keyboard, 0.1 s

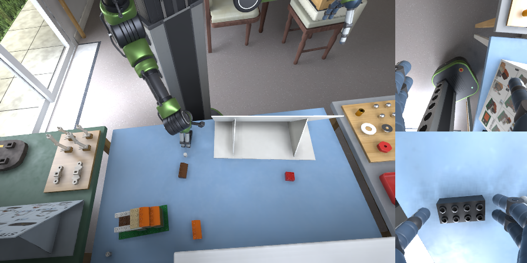R -128 838 477, 0 100 1, -13 1 -99, 84, tips 0 -52 146, 12 50 147, -12 50 147. L 463 535 738, 0 100 0, 4 0 -100, 126, tips 0 75 145, 12 -74 147, -12 -74 147. Base. Camera 863, -9 86 51, 99 10 0

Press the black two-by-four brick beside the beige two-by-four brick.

-
